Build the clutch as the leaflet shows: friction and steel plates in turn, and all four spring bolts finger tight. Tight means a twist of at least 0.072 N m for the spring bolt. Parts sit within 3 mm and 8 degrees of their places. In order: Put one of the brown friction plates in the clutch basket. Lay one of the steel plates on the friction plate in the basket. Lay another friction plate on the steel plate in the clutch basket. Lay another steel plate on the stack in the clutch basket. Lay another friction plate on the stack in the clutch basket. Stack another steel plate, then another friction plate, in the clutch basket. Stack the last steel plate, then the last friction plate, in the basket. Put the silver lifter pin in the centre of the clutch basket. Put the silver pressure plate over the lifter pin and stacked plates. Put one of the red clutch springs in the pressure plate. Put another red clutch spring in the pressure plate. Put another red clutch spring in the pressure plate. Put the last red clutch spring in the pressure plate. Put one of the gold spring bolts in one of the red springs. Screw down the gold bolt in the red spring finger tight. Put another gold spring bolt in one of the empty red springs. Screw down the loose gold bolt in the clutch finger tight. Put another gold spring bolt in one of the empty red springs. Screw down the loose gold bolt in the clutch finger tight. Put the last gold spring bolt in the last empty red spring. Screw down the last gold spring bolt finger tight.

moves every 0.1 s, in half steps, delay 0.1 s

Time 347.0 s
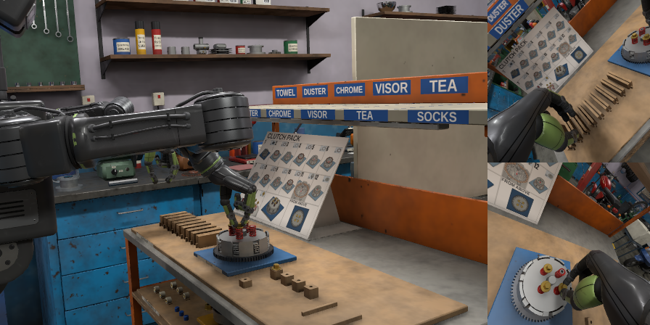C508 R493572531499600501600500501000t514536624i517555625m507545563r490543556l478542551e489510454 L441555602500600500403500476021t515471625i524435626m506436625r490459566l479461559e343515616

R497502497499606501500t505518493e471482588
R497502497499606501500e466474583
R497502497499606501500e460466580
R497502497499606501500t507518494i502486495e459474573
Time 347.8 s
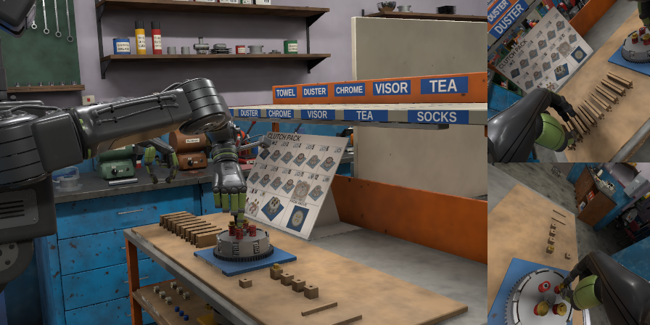C508 R493572531501600500509500400000t514537624i516556626m507545563r490543556l478542551e477504485 L441555602500600500403500476021t515471625i524435626m506436625r490459566l479461559e343515616

hold
hold
R500500497501494501500t503511497i501491497
R500498497501482501500t500502500i500498500
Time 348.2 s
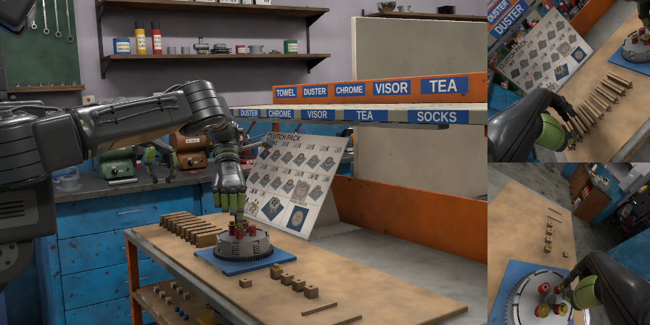C508 R493572531501600500508500400000t515536624i516556626m507545563r490543556l478542551e477505486 L441555602500600500403500476021t515471625i524435626m506436625r490459566l479461559e343515616

R500498497500450503500t500498500i500502500
R500498497499418501500t500496500i499503500e506464475
R500498497500404500500t501495499i500506499m500500502r500499501l500499501
R497496497500400500500t501495499i500506499m500499505r500499502l500500503
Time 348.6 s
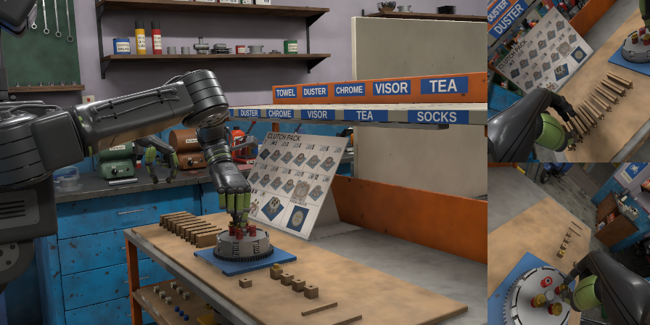C508 R494572531500600500551500414004t514533625i516559626m507545563r490543556l478542551e478501482 L441555602500600500403500476021t515471625i524435626m506436625r490459566l479461559e343515616

R497496497500400500500t501497500m500499503r500498506l500499504e517468448
R500496497500402500500t500500501i499501500m500498505r500499504l501498506
R500498497500400500500m500498504r500499507e517474434
R499498499500400500500m500499504r500499505l500500502
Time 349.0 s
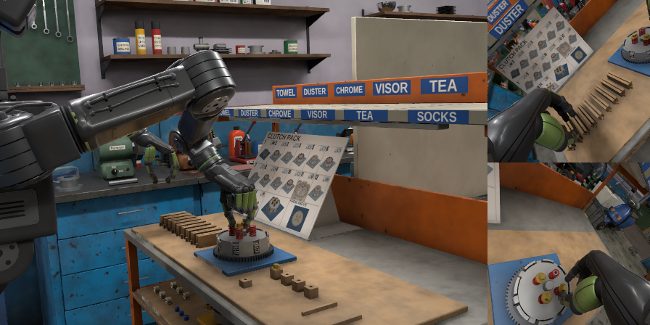C508 R494571531500600500596500474009t515529625i515564625m507543569r490541561l478540557e482493470 L441555602500600500403500476021t515471625i524435626m506436625r490459566l479461559e343515616

R499498499500400500500r500499503l500500501
R500498497500402500500m499501502r500500501l500500501e516498415
R501498499501400501500l501499502
R500498500501404501500m500501502l501500501e507504427
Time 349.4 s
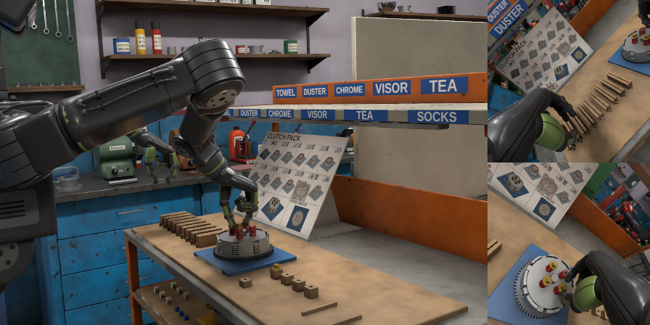C508 R493571531500600499588500548008t515530625i515563625m506542572r490540566l478540559e486491453 L441555602500600500403500476021t515471625i524435626m506436625r490459566l479461559e343515616

R500498497500416500500l501499501
R501496499501430501500e495486469
R500498500501438501500
R500496500500444500500
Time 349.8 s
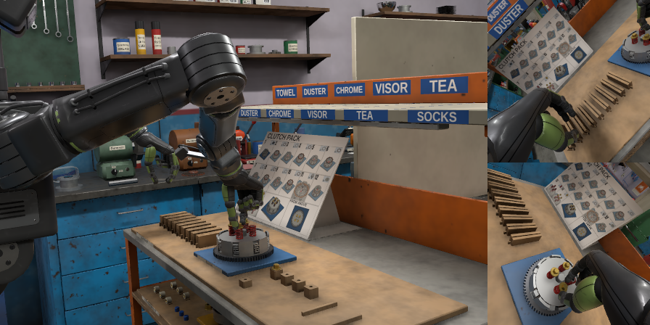C508 R493572531500600499544501590008t515530625i515563625m507543574r490540566l479539560e486490441 L441555602500600500403500476021t515471625i524435626m506436625r490459566l479461559e343515616

R501498499500446500500e513544476
R501498499501446501500e521576469
R500500497501444501500e519590476
R500498497501436499500e516598493
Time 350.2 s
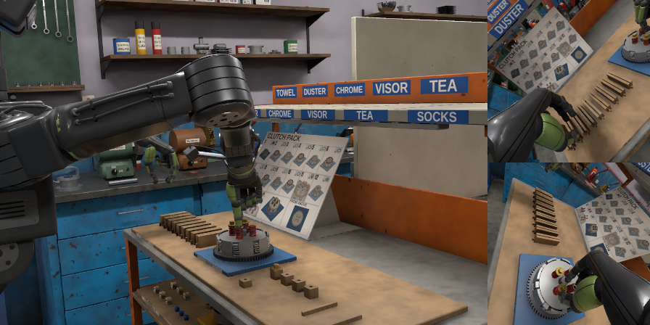C508 R493571532500600500504500600008t515530625i515563625m507543574r490540566l479539560e488498436 L441555602500600500403500476021t515471625i524435626m506436625r490459566l479461559e343515616

R497498497500426500500e511602512
R497500497500418500500e505584537 Le503500500
R497500497500408500500
R499498499501402499500
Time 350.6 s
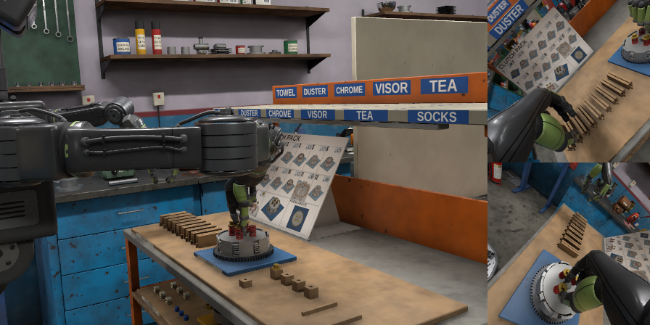C508 R493572532500600500448500586008t515530625i515563625m507543574r490540566l479539560e491518438 L441554602500600500403500476021t515471625i524435626m506436625r490459566l479461559e343515616

R497500500501400499500
R496500498500418500500
R497498497499458499500
hold
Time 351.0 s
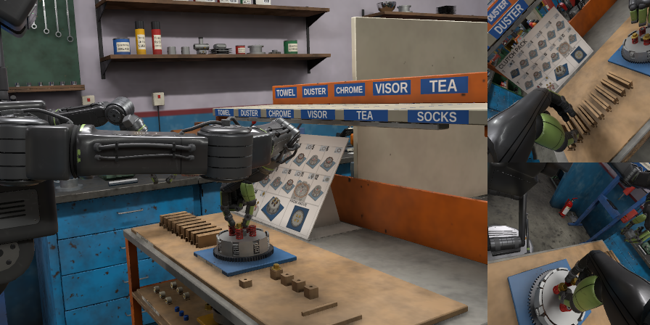C508 R493572532499600501407499538008t515530625i515563625m507543574r490540566l479539560e489523456 L441555602500600500403500476021t515471625i524435626m506436625r490459566l479461559e343515616

hold
R499498496500500500500
hold
hold
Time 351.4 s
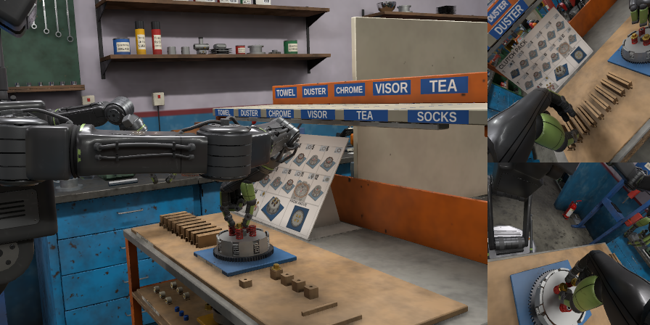C508 R493572532500600500407499536008t515530625i515563625m507543574r490540566l479539560e489522458 L441555602500600500403500476021t515471625i524435626m506436625r490459566l479461559e343515616

Rt500507499i500496500
R500498497
Ri500496500
Rt500499500i500496500
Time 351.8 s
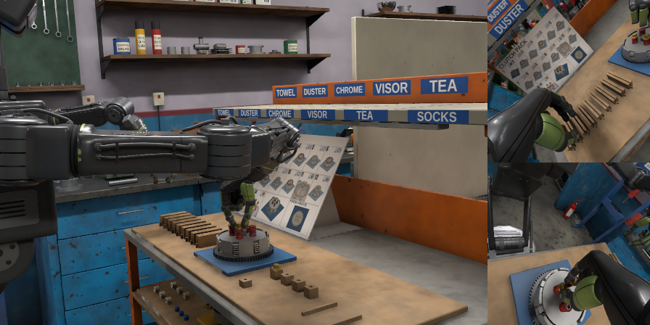C508 R493572532500600500407500536002t515534624i516560625m507543574r490540566l479539560e489522458 L441555602500600500403500476021t515471625i524435626m506436625r490459566l479461559e343515616

Ri500496500
Ri500495500
Ri501495500
Rt500504499i500497499
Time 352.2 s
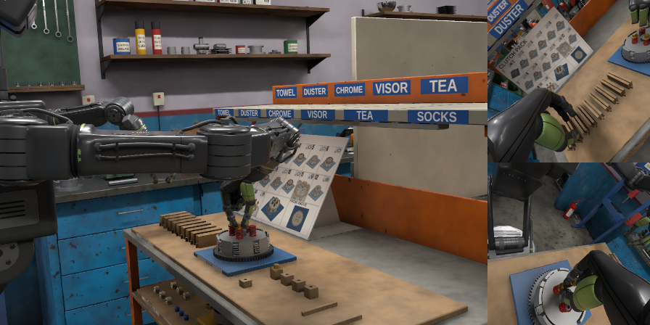C508 R493572532500600500407500536002t515533625i516556626m507543574r490540566l479539560e489522458 L441555602500600500403500476021t515471625i524435626m506436625r490459566l479461559e343515616

R502500496500514500500t501510497i502491496m500500499r500500498l500501498e503494489
R502500496500544500500t502516495i503485494m500500497r500500497l500500497
R502500496499572499500t502517494i503483493r500500497l501500497
R502500496499590499500m500500497r500500497l501500497e506490414
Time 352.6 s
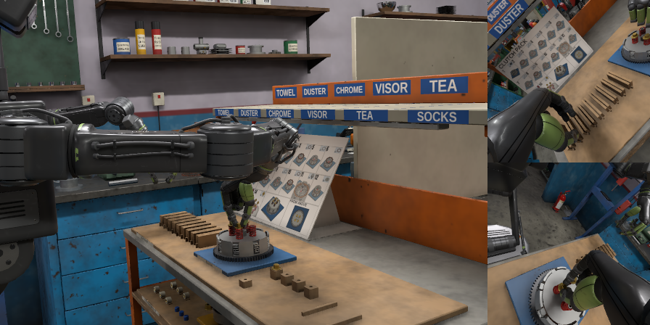C508 R493572532500600500417500556000t514535624i517555625m507543572r490540563l479539558e490522453 L441555602500600500403500476021t515471625i524435626m506436625r490459566l479461559e343515616

R502500496501596499500m500500497r500500497
R502500496503590500500m500500497r500500497l500500498e500468434
R502500496503582500500t503516495m500500497r500500497l500500498
R500500497500576500500e496452473
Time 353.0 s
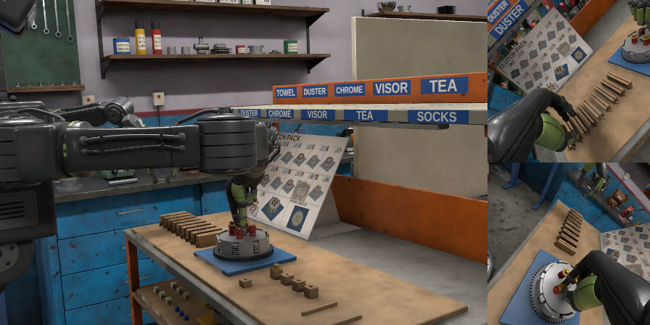C508 R493572532500600500471500596000t514536624i516555625m507543568r490540560l479539555e490517437 L441554602500600500403500476021t515471625i524435626m506436625r490459566l479461559e343515616

R500500497500570500500m500500497r500501498l500501498
R499500496500566500500e497474494
R500500494500568500500m500500497r499501498l500501498e500500500
R500500494500572500500
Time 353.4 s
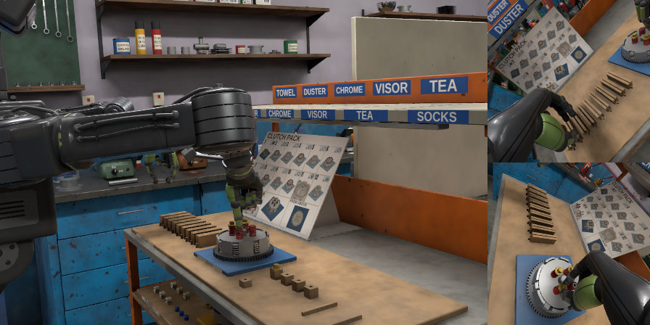C508 R493572532500600500523500597000t514535624i516555625m507544565r490541558l479540552e490509433 L441555602500600500403500476021t515471625i524435626m506436625r490459566l479461559e343515616

R499500496501576499500
R499500496500584500500i503484493m500501499r500502499l500501499
R499500496500596500500e501498571
R499500496500604500500
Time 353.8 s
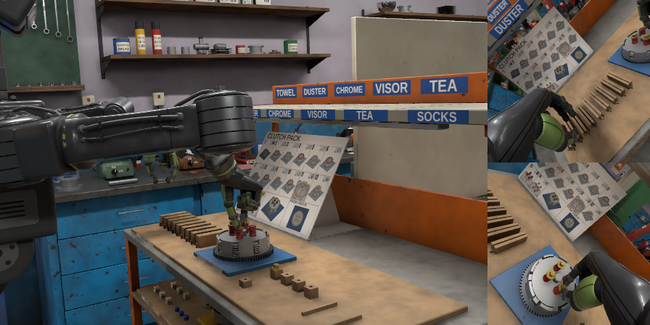C508 R494572531500600500575500566000t514535624i516555625m507544563r490542556l478541551e490510438 L441555602500600500403500476021t515471625i524435626m506436625r490459566l479461559e343515616

R499500496500606500500
R497500497499606501500e488506597
R497500497499604501500e481502599
R497500497499604501500t505517494e474486594
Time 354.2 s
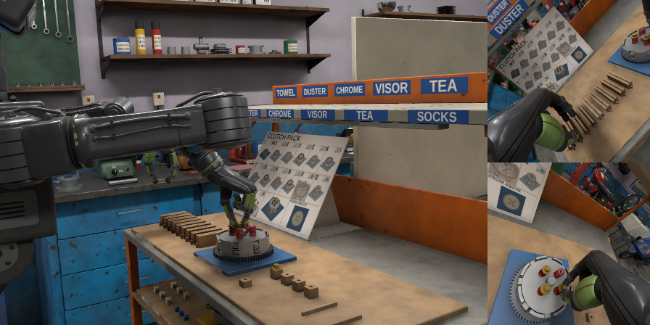C508 R494572531500600501600500493000t513535624i517554625m507545563r490543556l478542551e489510456 L441555602500600500403500476021t515471625i524435626m506436625r490459566l479461559e343515616

R496500498499606501500e468478588
R496502498499606501500i502486494e461466587
R496502498499606501500e459468578
R496500498499606501500e460484568
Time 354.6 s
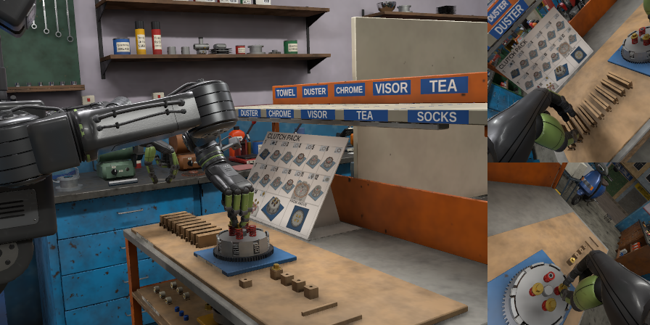C508 R493572531501600500556500417000t513535624i516554625m507545563r490543556l478542551e480503479 L441555602500600500403500476021t515471625i524435626m506436625r490459566l479461559e343515616

R497500500500602503500e470510553
R497500500501574501500
R499500499501532501500
R499500499
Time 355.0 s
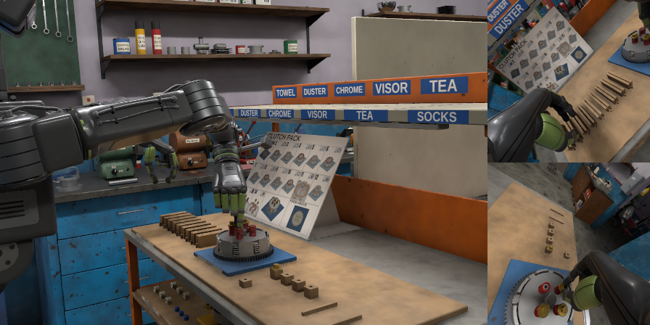C508 R493572531501600500507499400000t513536624i516555625m507545563r490543556l478542551e477505485 L441555602500600500403500476021t515471625i524435626m506436625r490459566l479461559e343515616

hold
Rt506515495i502487495
R499498499501496501500t503507498i501494498
R499498499501488501500t500499500i500501500
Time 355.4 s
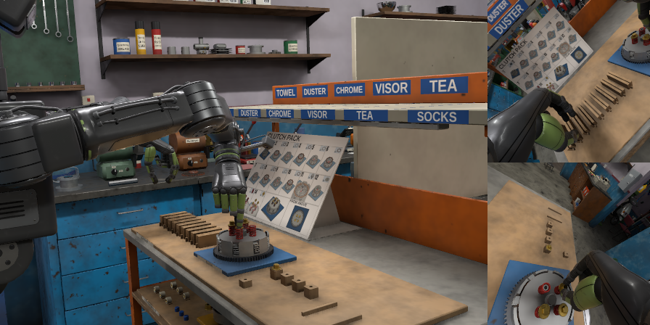C508 R493572531501600500508500400000t513535624i516555625m507545563r490543556l478542551e477505485 L441555602500600500403500476021t515471625i524435626m506436625r490459566l479461559e343515616

R499498499501460501500t500497500i500502500
R500496497501424501500t500495500i500504500e506464480
R500496497500404500500
R499496499500402500500t500498500i499504500m500500501
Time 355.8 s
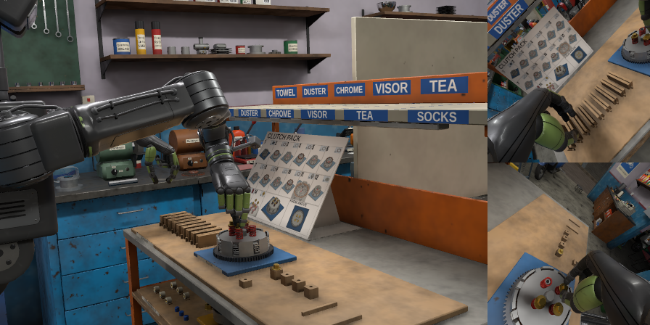C508 R494572531500600500546500411005t513532624i516559625m507545563r490543556l478542551e478501483 L441555602500600500403500476021t515471625i524435626m506436625r490459566l479461559e343515616

R499498499500402500500t501500500i499503500m500498504r500497503l500499501
R500498497500400500500m500499507r500498506l501498505e517468442
R500498497500400500500m499500505r500499505l500499504
R500496497500400500500t501500500i500501500m499500503r500500503l501499506
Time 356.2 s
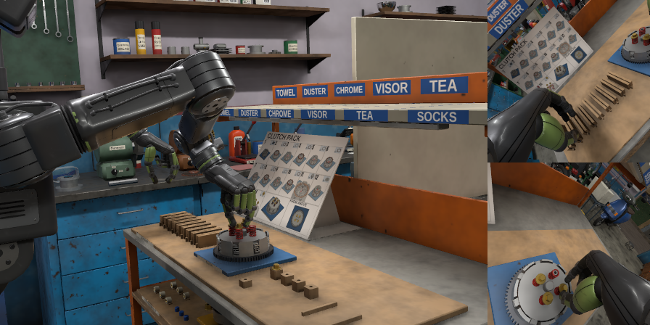C508 R494572531500600500595500469007t514531624i515562625m507543568r490540560l478540554e481494471 L441555602500600500403500476021t515471625i524435626m506436625r490459566l479461559e343515616

R499498499500402500500m500500502r500500502e517488423
R499498499500402500500m500500502r500500502l501499504
R499498499500400500500m500500502r500500502l500500502e513502415
R501498499501402501500m500500502r500500502
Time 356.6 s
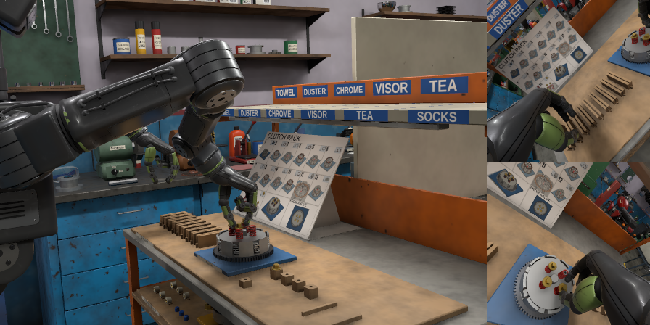C508 R493572531500600499586500552007t515531624i515563625m506543571r490540564l479539559e486491450 L441555602500600500403500476021t515471625i524435626m506436625r490459566l479461559e343515616

R501498499501412501500m500500502r500500502e504504438
R501498499501428501500m500500502r500500502e497488467
R501498499501436501500m500501502
R500498500501440501500
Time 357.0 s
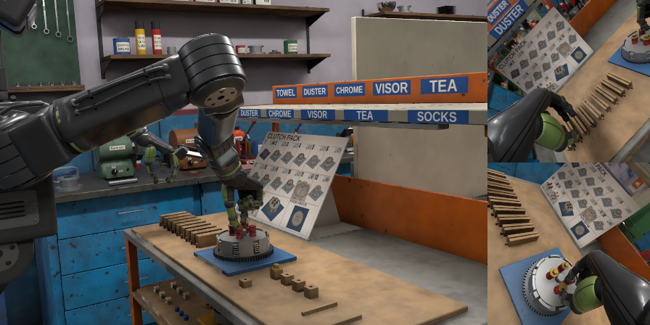C508 R493572531500600499542501591007t515531624i515563625m507543574r490540566l479539560e486490440 L441555602500600500403500476021t515471625i524435626m506436625r490459566l479461559e343515616

R501498499500444500500e509528480
R501498499501448499500e518564475
R500498497500446500500e519584476
R499498496500440500500e516596485
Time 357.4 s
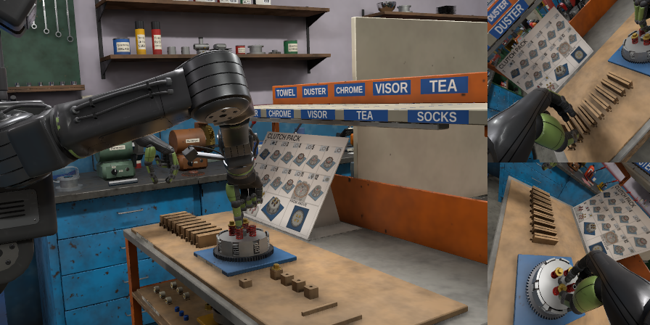C508 R493572532500600500507500600008t515531624i515563625m507544574r490540566l479539560e488496437 L441555602500600500403500476021t515471625i524435626m506436625r490459566l479461559e343515616

R497498497500430500500e513600507
R499500496500424500500e508590526 Le504500502
R499500499500414500500
R499498499500404500500
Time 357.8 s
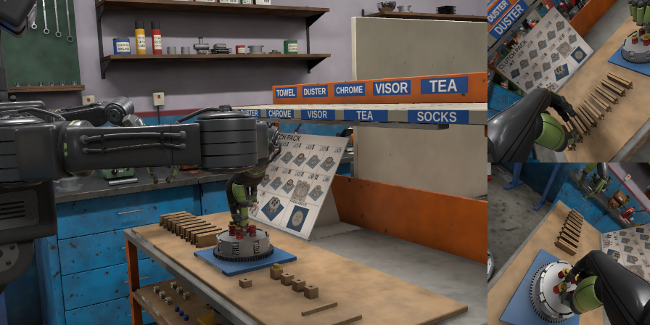C508 R494572532500600499447501585008t515531624i515563625m507544574r490540566l479539560e491519441 L441555602500600500403500476021t515471625i524435626m506436625r490459566l479461559e343515616

R496498498500400500500
R496500498500406500500
R496500498500440500500
hold
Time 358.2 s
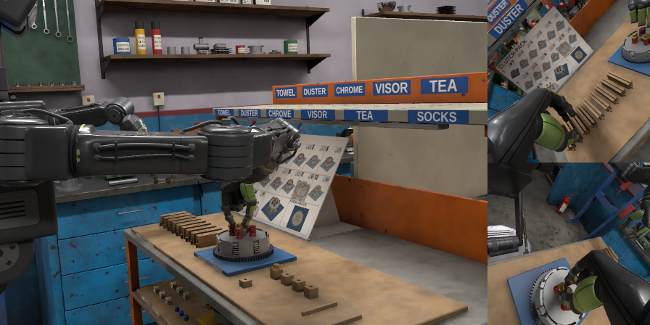C508 R493572532499600500408499540008t515531624i515563625m507544574r490540566l479539560e489522455 L441555602500600500403500476021t515471625i524435626m506436625r490459566l479461559e343515616

R500498494500496497500
hold
hold
R500498500t500504500i500495500
